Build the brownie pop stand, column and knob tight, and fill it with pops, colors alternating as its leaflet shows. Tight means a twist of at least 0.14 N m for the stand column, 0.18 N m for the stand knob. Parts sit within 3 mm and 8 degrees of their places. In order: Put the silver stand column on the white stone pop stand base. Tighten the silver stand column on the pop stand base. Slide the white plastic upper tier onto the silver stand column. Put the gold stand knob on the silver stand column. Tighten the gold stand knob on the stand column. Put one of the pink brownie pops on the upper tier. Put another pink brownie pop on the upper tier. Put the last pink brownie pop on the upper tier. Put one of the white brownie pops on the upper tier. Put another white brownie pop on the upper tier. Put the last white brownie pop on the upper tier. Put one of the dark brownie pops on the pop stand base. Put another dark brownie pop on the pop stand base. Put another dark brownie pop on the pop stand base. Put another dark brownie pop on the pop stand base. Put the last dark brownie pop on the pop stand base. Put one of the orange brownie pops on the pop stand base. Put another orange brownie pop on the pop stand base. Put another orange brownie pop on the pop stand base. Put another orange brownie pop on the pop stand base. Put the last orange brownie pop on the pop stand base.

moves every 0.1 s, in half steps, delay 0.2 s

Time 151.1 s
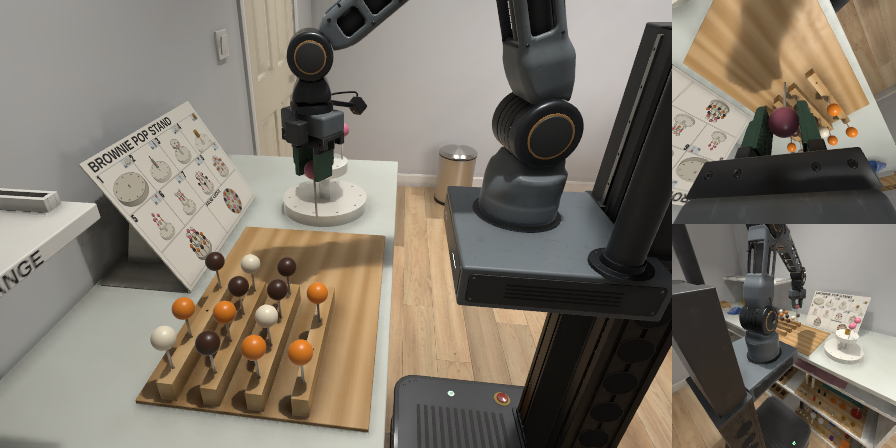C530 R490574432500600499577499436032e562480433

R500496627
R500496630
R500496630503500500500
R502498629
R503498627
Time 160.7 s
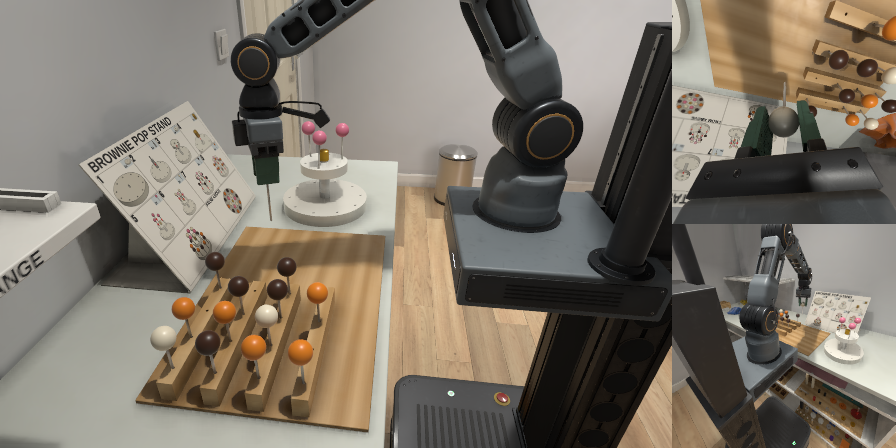C530 R470575433500600499524499403032e547487432

R537460620501522499500
R537460620501522499500
R536460618501524499500
R536460618503524500500
R536460618503522500500
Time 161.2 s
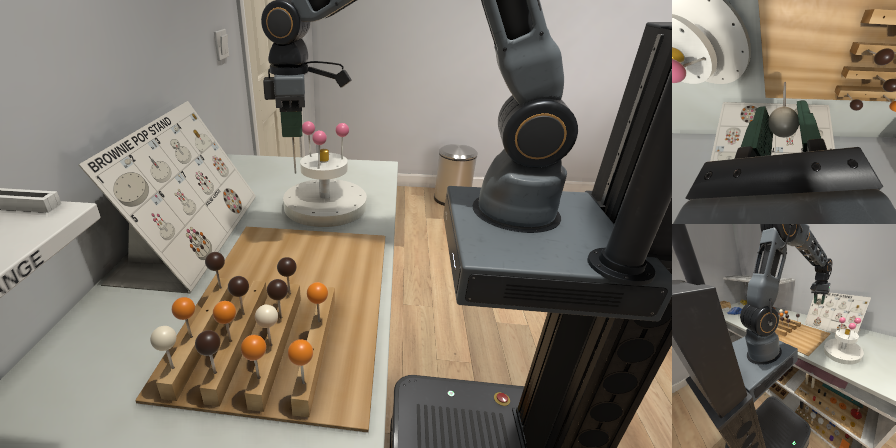C530 R480564464500600499503499400032e556483441

R536460618500522500500
R536460618500524500500
R537462620501524499500
R539464618501524499500
R536482618501522499500
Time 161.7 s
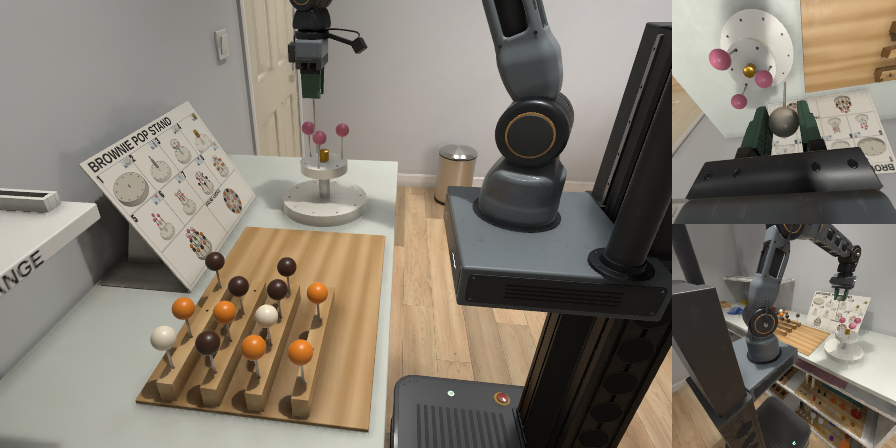C530 R490553494500600499483499402032e559483449

R533508612501522499500
R524550585501516499500
R516582554500510500500
R507600524
R503600509501502501500
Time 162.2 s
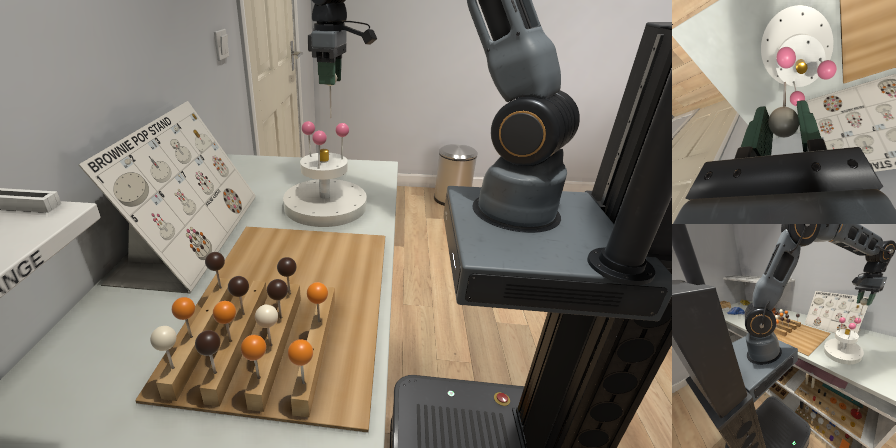C530 R497559518500600499467499406032e555488460

R500576500
R499548499
R499524499
R500514500
hold
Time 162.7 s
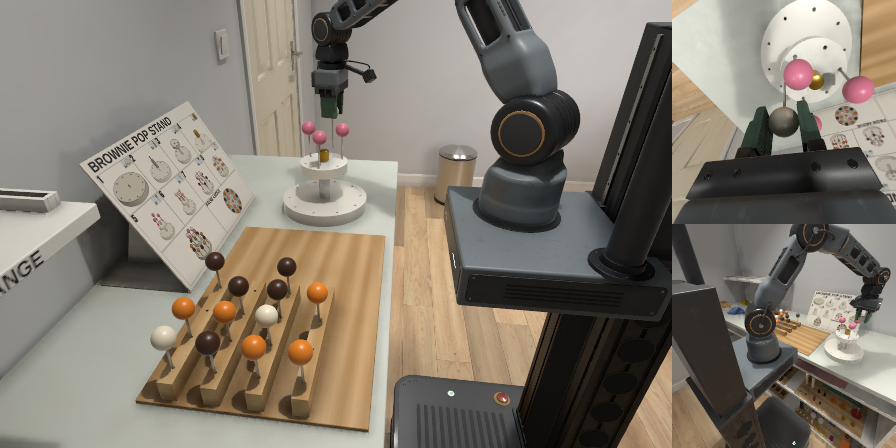C530 R497577519500600500466500406032e552492464

R500502500
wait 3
R497500500
R494502500
R492504500503500500500
R490506498
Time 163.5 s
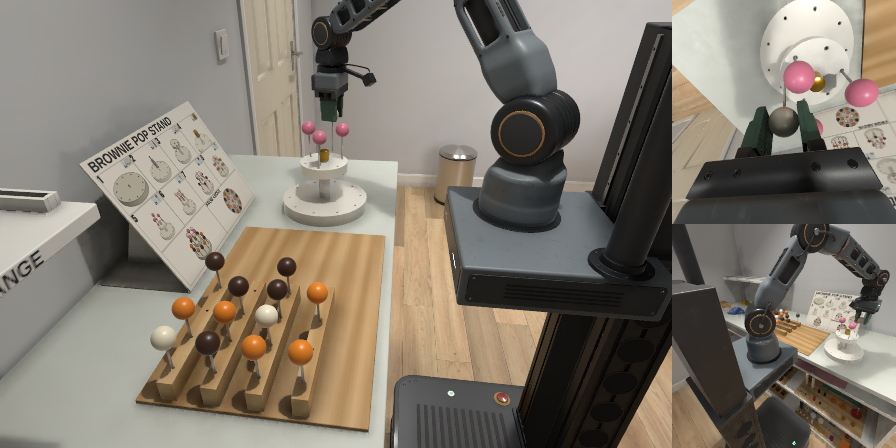C530 R497577519500600500466500406032e552492464

R492506497503500500500
R493506498
R497504500503500500500
R497504500
R500506500
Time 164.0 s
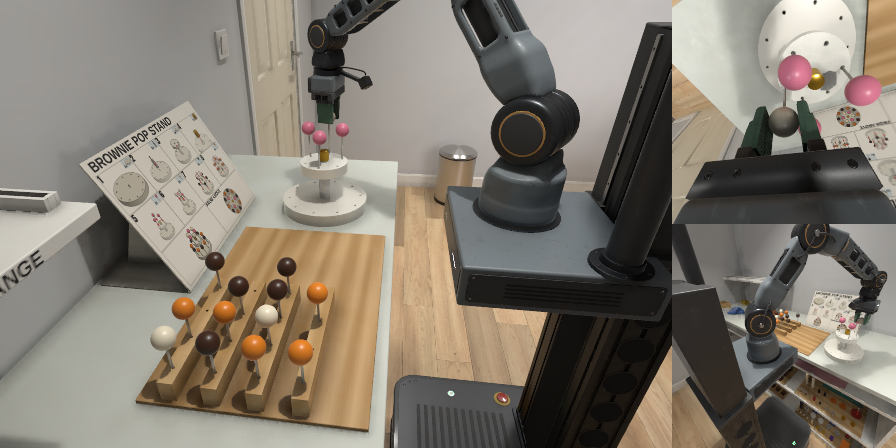C530 R495579518500600502466502406032e550493464

R500510500
R500510500
R499510501
R499510501
R500510503497500500500
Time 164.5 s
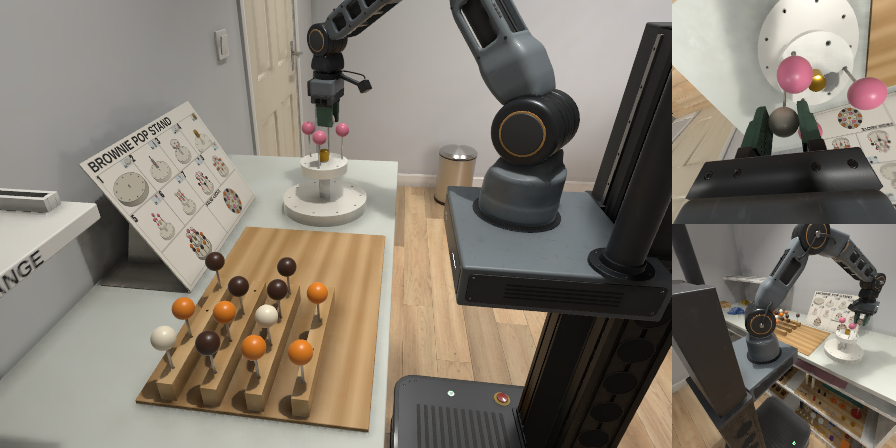C530 R495581518500600503466502406032e550493465

R500508503
R499510501
R499510501499500499500
R499510501
R499506501
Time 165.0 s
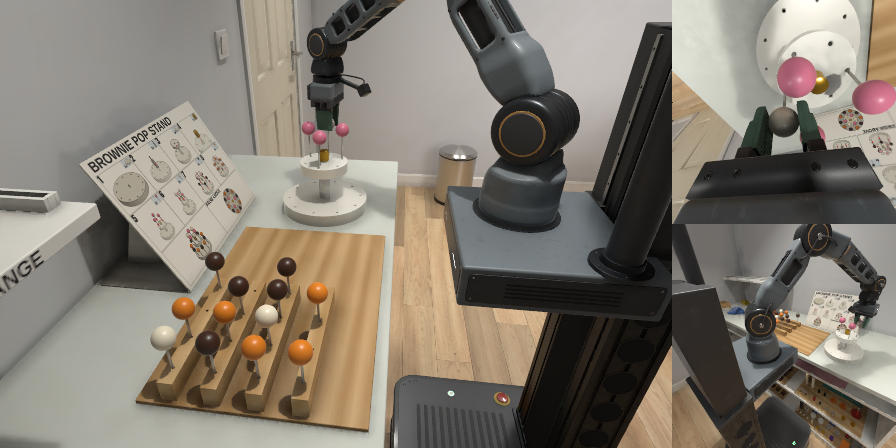C530 R495584519500600501466501406032e549495466

hold
R500502500
hold
hold
R500502500500500500514
R500502500500500500510
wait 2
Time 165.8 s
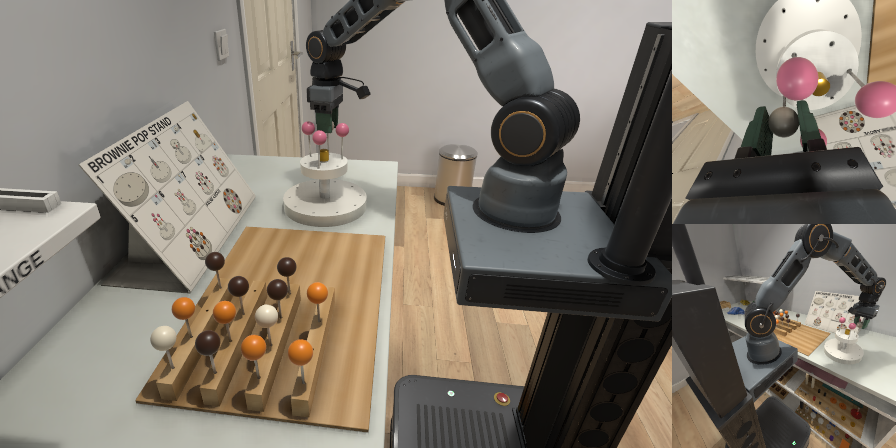C530 R494584519500600501466501406033e548495466

hold
hold
R500494500
R500484500
R500472500499500501500
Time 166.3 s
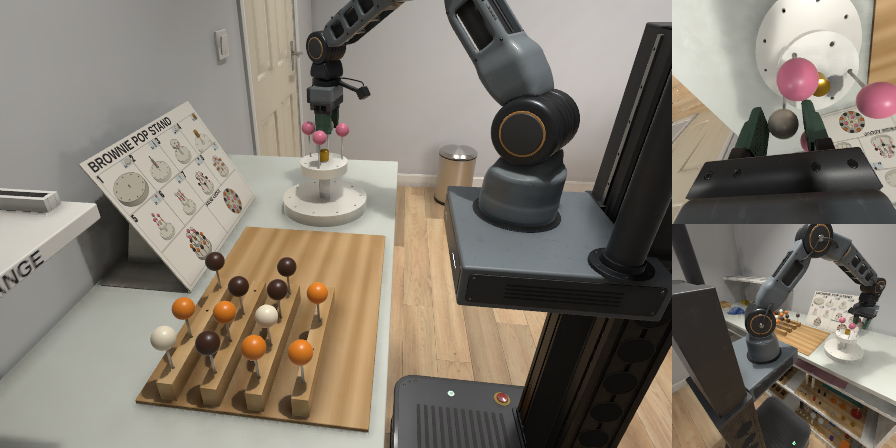C530 R494584519500600501466501406042e548495466

R500462500
R499446496
R499430487500496500500
R494436459500488500500
R487466418500478500500
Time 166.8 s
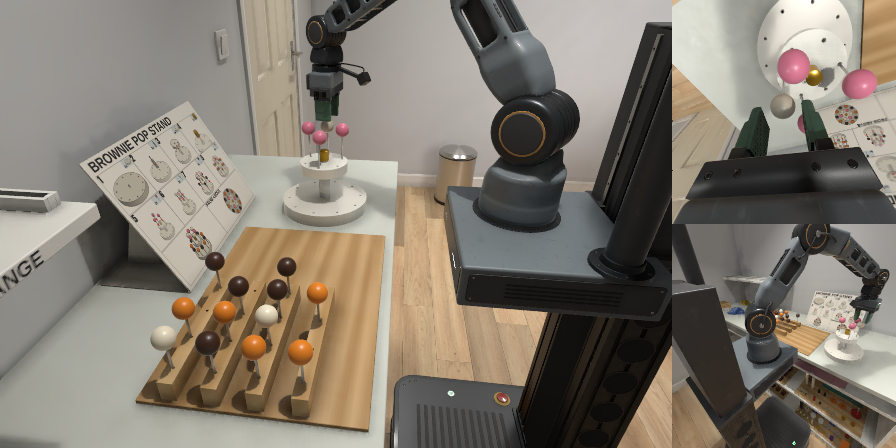C530 R494573518500600500467500406042e551491463

R482498387499472499500
R481518374499470499500
R483528375500468500500
R483530375500468500500
R481530374500468500500
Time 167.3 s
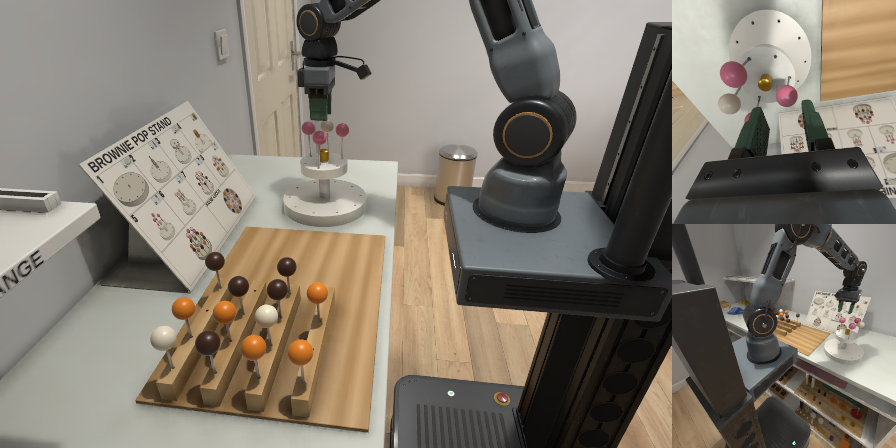C530 R490571491500600500491500400042e555485450

R481530374499468501500
R481530374497468500500
R481530377499468499500
R480532375500468500500
R481532374499468501500
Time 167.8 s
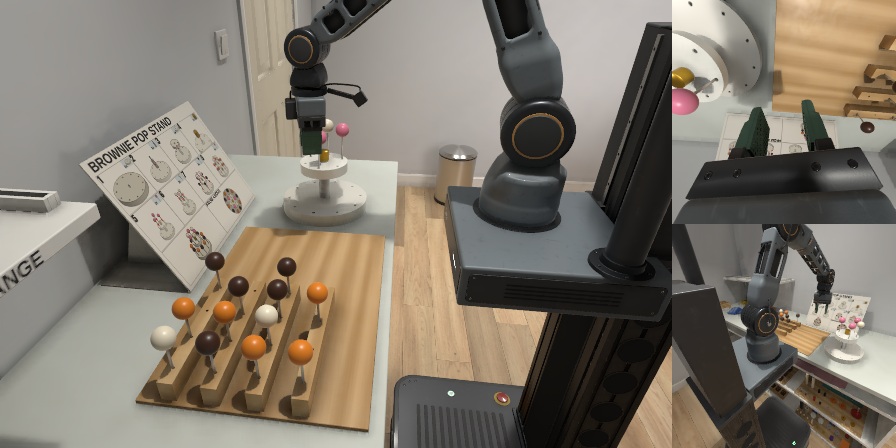C530 R486579459500600500520500402042e555483440

R481532374497468500500
R481530374497468500500
R481530374499468501500
R481530374499468501500
R480530375500468500500
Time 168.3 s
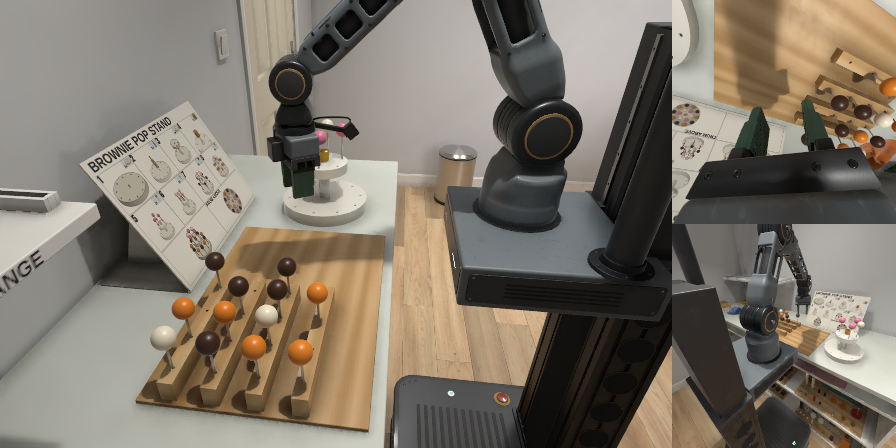C530 R481587426500600500547500412042e549486430

R478530374500468500500
R480532372497468500500
R481532374497468500500
R481530379499470501500
R482528387499472501500
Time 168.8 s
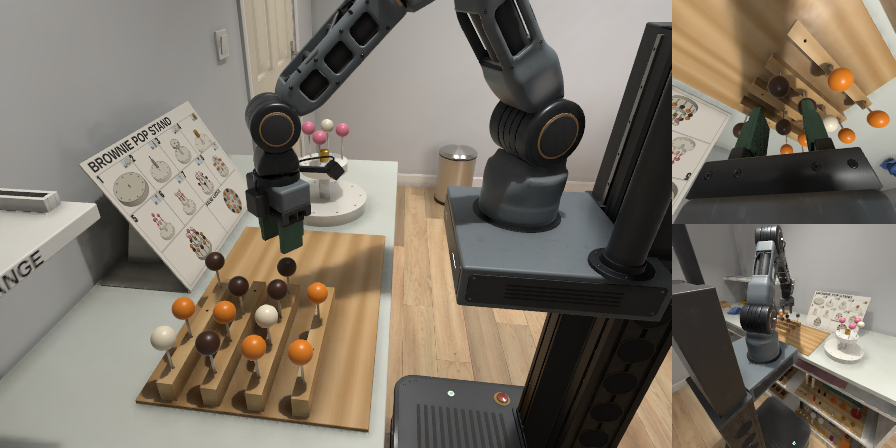C530 R476595394500600500570500429042e540493416

R486522408499478501500
R490516438500484500500
R494508465500490500500
R496504482
R497502491497498500500
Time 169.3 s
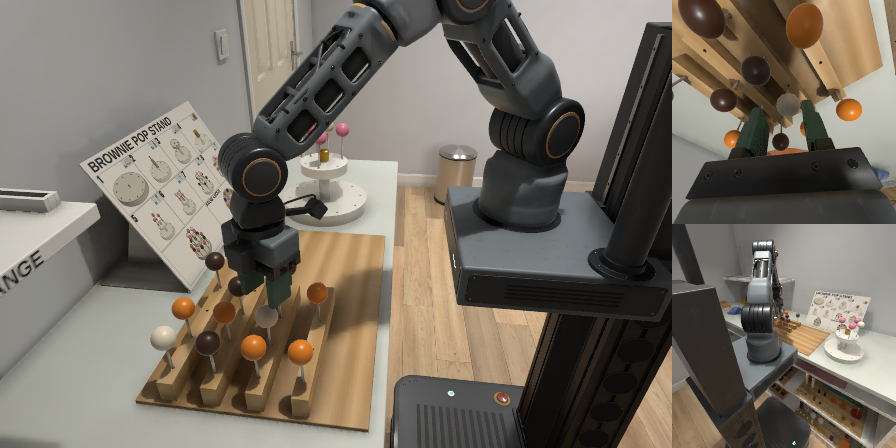C530 R473599373500600501582500442042e535501405

hold
hold
hold
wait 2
R500520500
R500540500
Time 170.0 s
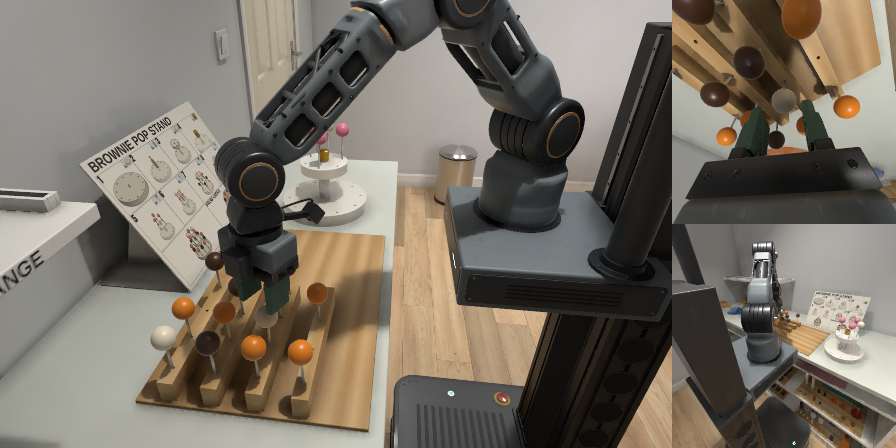C530 R473600372500600500582500443042e534501405

R501550501
R500544500500500500488
R501526501
hold
hold
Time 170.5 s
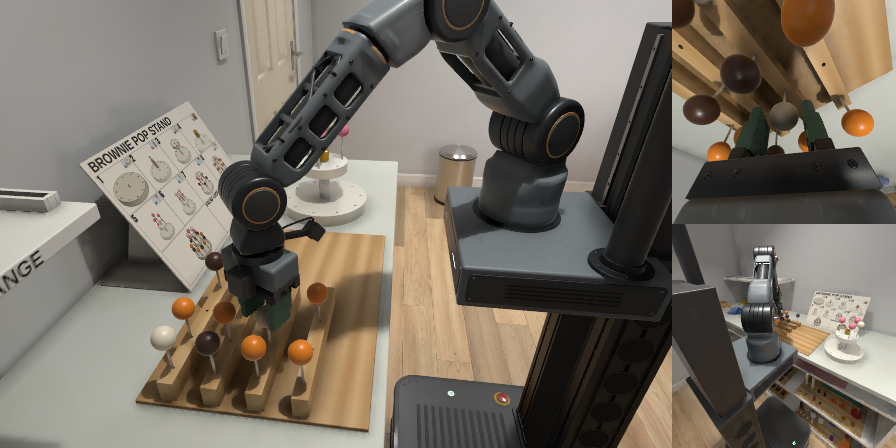C530 R473609372500600500582500443042e531506403

R500500500
R500500500500500500496
R500500500
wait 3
R500496500
R500484500
R500470500
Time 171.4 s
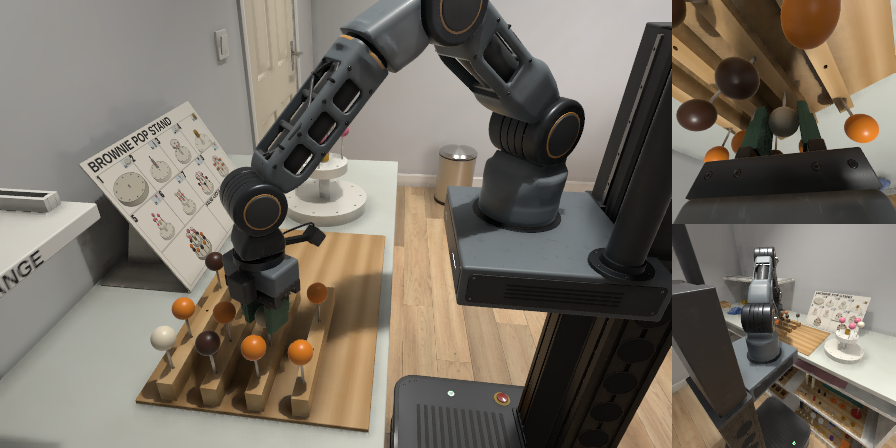C530 R473609372500600500582500443032e531506403

R500452500
R500434503
R501414507
R501400518500496500500
R502398545500490500500
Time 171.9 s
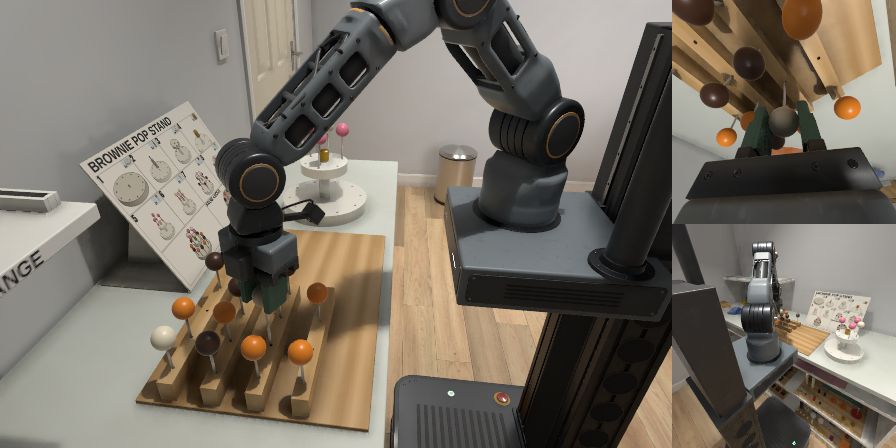C530 R473595373500600500582500443032e536499406

R503412575500484500500
R504442605501478499500
R503470622503476500500
R505488629503474500500
R505494632500472500500
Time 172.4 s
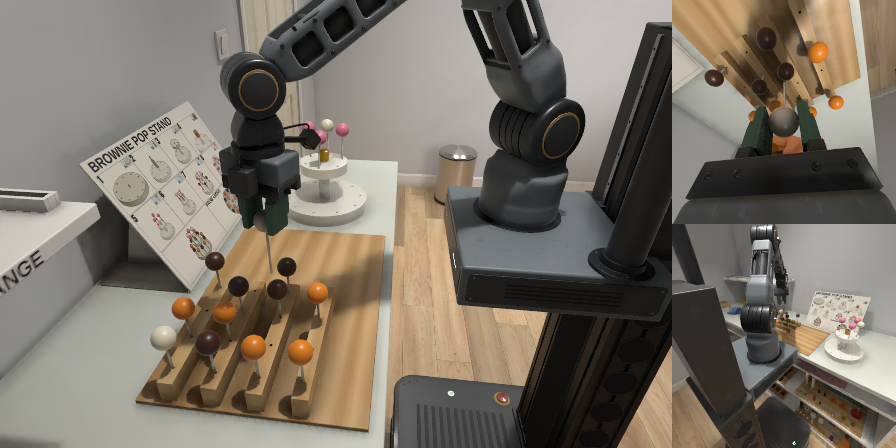C530 R474577393500600500590500456032e546489418

R505496632500472500500
R505498632503472500500
R505496632503472500500
R505496632503472500500
R503496633503474500500
